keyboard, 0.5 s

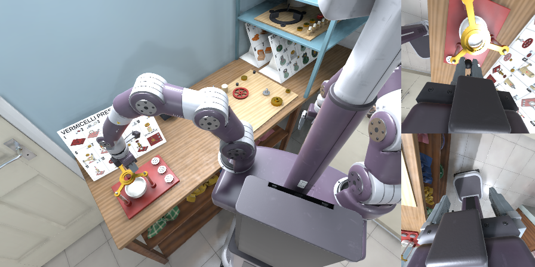R 399 767 566, 0 100 0, 90 0 -43, 94. L -377 761 427, 0 100 0, -70 0 71, 17. Base. Camera 948, -9 79 60, 99 12 0

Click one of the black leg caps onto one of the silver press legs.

L> a53 r3 s79 q18 x9
